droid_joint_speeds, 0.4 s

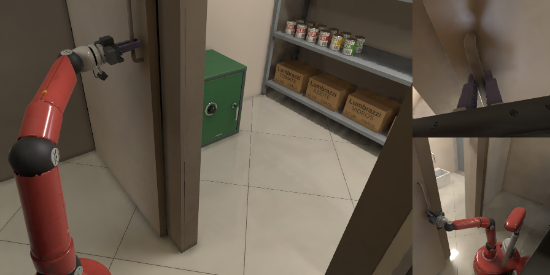R joints 2 3 13 77 -91 55 82, 609 -80 1011, 71 -69 11, 70 72 0, 14. Torso joints 80. Camera -391 -450 1363, 81 9 -57, 14 -99 4

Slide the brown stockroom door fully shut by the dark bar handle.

[0.19, -0.39, -0.22, 0.40, 0.11, -0.38, 0.04, 1.00, 0.000]
